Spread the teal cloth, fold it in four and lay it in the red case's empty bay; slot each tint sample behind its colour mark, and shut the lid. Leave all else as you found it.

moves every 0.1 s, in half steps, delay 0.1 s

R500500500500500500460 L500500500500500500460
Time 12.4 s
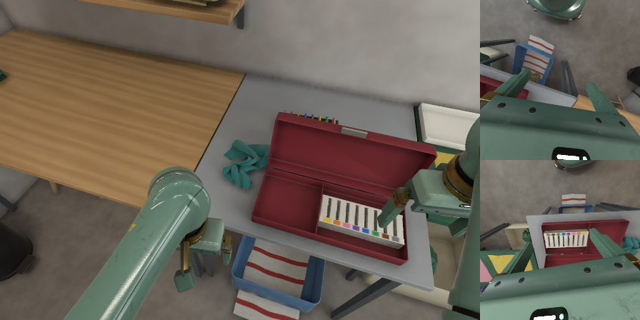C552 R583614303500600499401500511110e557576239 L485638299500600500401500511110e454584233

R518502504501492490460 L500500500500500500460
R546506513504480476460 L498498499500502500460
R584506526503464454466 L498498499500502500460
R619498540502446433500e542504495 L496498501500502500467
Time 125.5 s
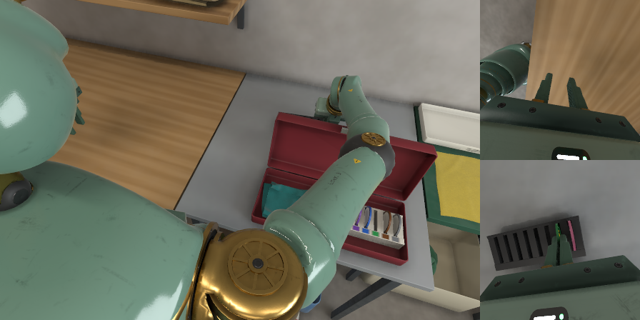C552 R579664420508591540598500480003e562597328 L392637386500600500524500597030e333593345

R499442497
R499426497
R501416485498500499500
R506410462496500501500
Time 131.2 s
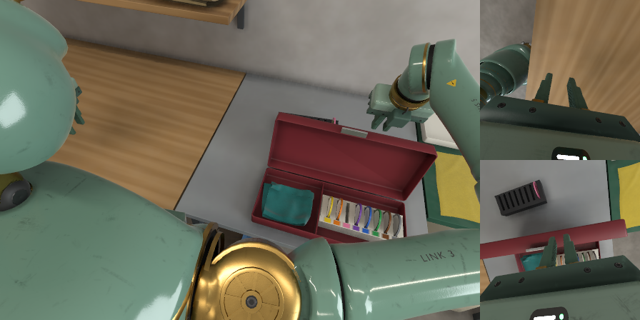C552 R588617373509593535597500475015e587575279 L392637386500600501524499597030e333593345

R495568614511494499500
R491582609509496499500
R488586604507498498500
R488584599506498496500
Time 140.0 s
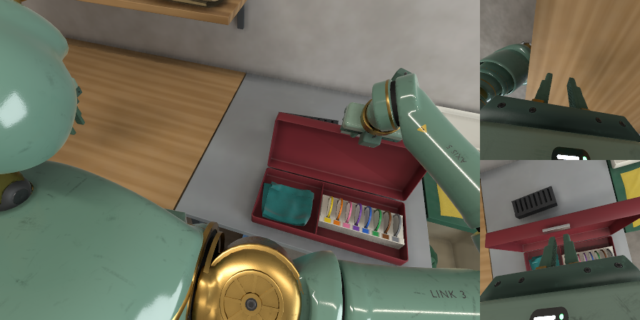C552 R574616363516584552595500470015e588581267 L392637386500600500524500597030e333593345

R501492504
R500498500
hold
hold
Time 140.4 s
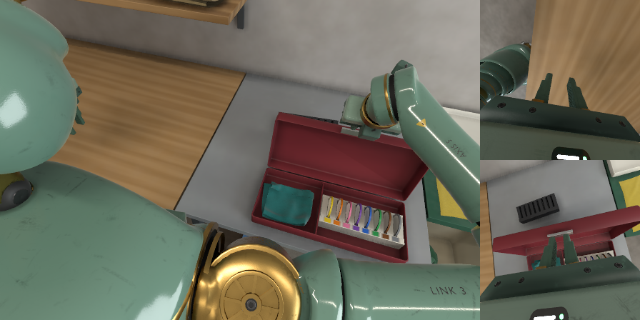C552 R574614365517582555595500470015e588580268 L392637386500600500524500597030e333593345

hold
R501500498500500500540
R501498498500500500540
R500498500500500500540
R500498500500500500526
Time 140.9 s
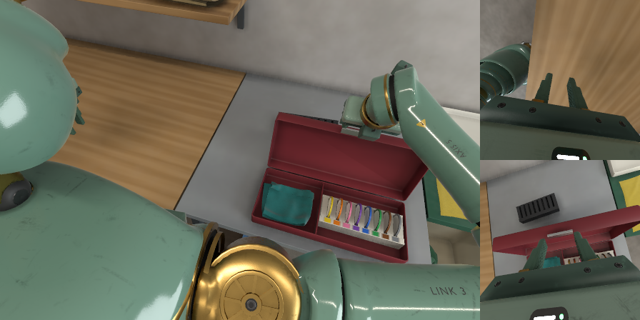C552 R574614365517582555595500470057e588580267 L392637386500600500524500597030e333593345

hold
hold
R501512504
R504532518
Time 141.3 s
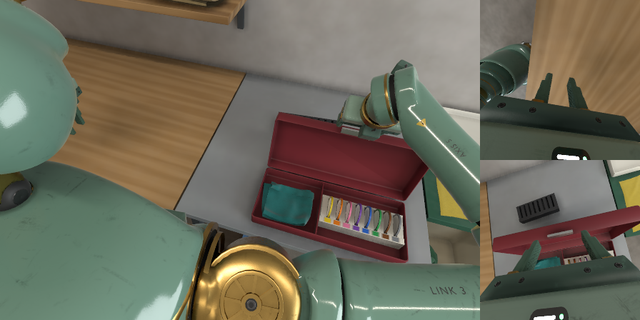C552 R574614365517582555595500470080e588580268 L392637386500600500524500597030e333593345

R506540527
R506538525
R505526516
R503510505
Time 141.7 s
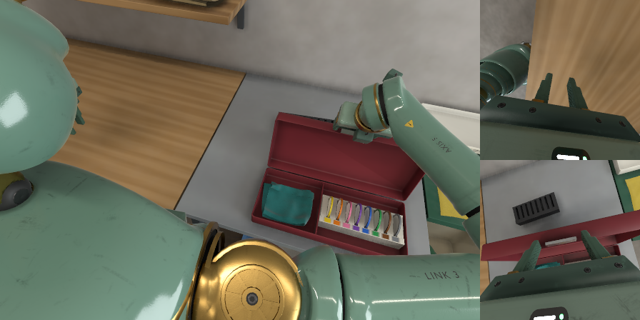C552 R575622371517582554595500470080e588580271 L392637386500600500524500597030e333593345

R500502500
hold
hold
R501502498500500500477
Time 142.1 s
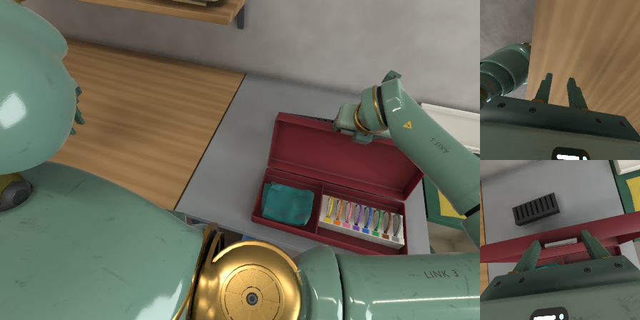C552 R576623371517582555595500470080e588580272 L392637386500600500524500597030e333593345

hold
hold
hold
hold
R493500483496500501500
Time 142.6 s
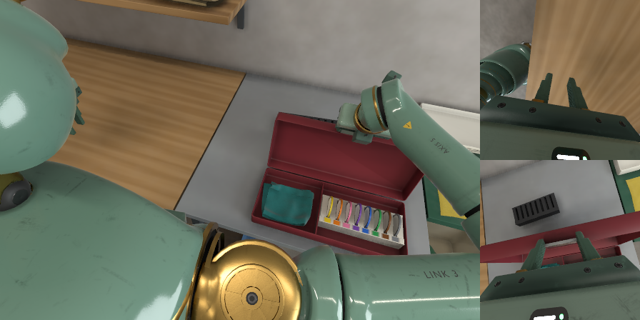C552 R576623371517582555595500470060e588580272 L392637386500600500524500597030e333593345

R485500457491500503500
R476504427484500505500
R471512406477498507500
R469524399474498508500
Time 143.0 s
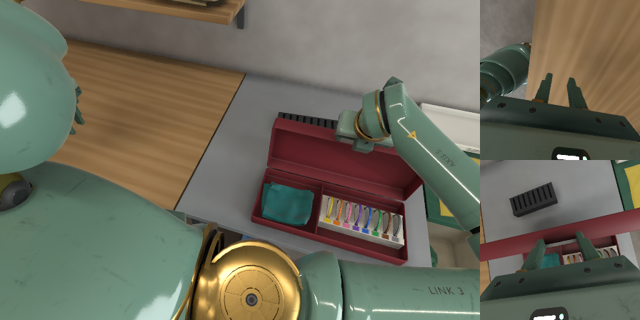C552 R572622360515586549595500470060e588582267 L392637386500600500524500597030e333593345

R470534401472500507500
R471546406472500507506
R471554410474500508500e488528456
R473568413474500508500
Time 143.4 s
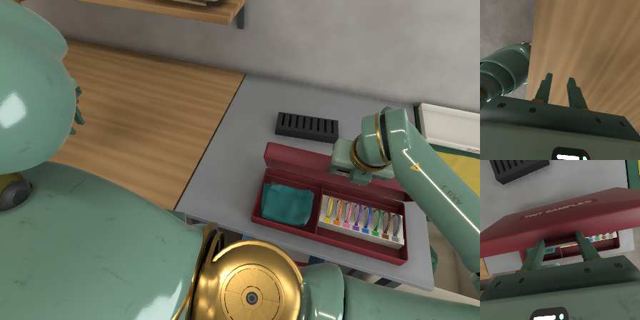C552 R566629339511593534595500470060e587586255 L392637386500600500524500597030e333593345

R477578425472500507500
R480586434472500507500
R483586444477500507500
R487580458482500504500
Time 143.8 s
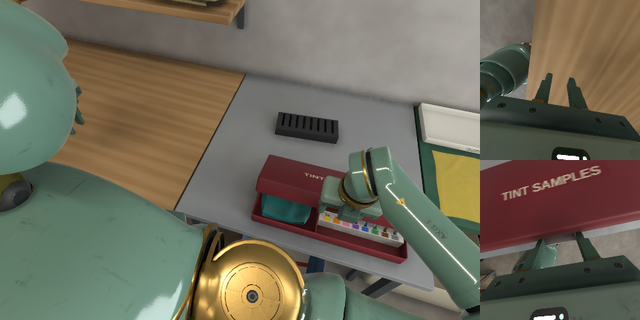C552 R561645324505598517595500470060e584591247 L392637386500600500524500597030e333593345

R489568469488500504500
R494552479493500502500
R496544486
R497538491
